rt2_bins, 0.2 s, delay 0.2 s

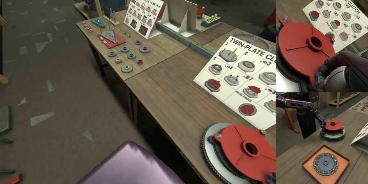R 395 -248 975, -1 0 -100, 94 35 -1, 9, tips 12 29 104, 20 49 105, 5 53 105, -8 36 47, -18 35 43. Base. Head 50 55. Camera 97 53 1430, 37 44 -82, 77 -64 0

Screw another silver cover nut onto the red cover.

0 129 128 129 126 128 78 255 128 128 128 128 128 128 128 128 128 128 128 128 128 128 128 128 128 128 128 128
